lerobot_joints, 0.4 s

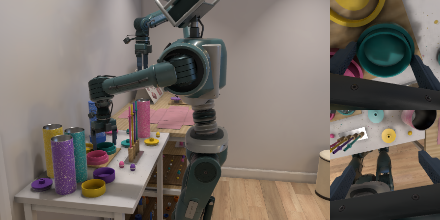R joints -10 139 35 132 -41 71 -127, 291 -199 390, 0 0 -100, 0 -100 0, 110. L joints 76 0 -108 70 -98 70 -146, 446 -50 45, 0 1 -100, -64 -77 -1, 94. Torso joints 489. Base. Camera -74 1303 587, 16 -95 -25, -99 -17 0
{"right_j1.pos": -9.9, "right_j2.pos": 139.1, "right_j3.pos": 35.2, "right_j4.pos": 131.5, "right_j5.pos": -41.3, "right_j6.pos": 71.3, "right_j7.pos": -126.7, "right_grip.pos": 100, "left_j1.pos": 76.1, "left_j2.pos": -0.1, "left_j3.pos": -107.8, "left_j4.pos": 70.0, "left_j5.pos": -97.8, "left_j6.pos": 69.6, "left_j7.pos": -146.1, "left_grip.pos": 86, "t1.pos": 488.7, "forward.pos": 0.0, "left.pos": 0.0, "turn_left.pos": 0.0}

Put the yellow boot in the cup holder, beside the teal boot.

{"right_j1.pos": -9.9, "right_j2.pos": 139.1, "right_j3.pos": 35.2, "right_j4.pos": 131.6, "right_j5.pos": -41.3, "right_j6.pos": 71.3, "right_j7.pos": -126.6, "right_grip.pos": 100, "left_j1.pos": 81.3, "left_j2.pos": 2.6, "left_j3.pos": -104.9, "left_j4.pos": 76.7, "left_j5.pos": -95.2, "left_j6.pos": 74.0, "left_j7.pos": -138.5, "left_grip.pos": 91, "t1.pos": 488.8, "forward.pos": -0.2, "left.pos": 0.0, "turn_left.pos": 0.0}
